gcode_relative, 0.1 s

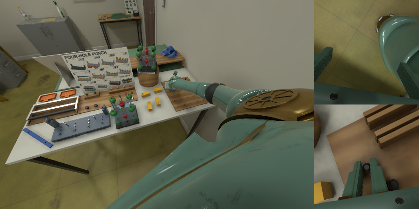R 579 -557 806, 54 -38 -75, -58 -82 0, 14. L 97 335 749, 0 0 -100, 0 -100 0, 110. Base. Head -38 51. Camera 109 -47 1418, 49 -39 -78, -62 -79 0

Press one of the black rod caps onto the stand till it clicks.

T1 G91 G1 X-0.6 Y0.5 Z13.6 A0.0 B0.0 C0.0 S6.9
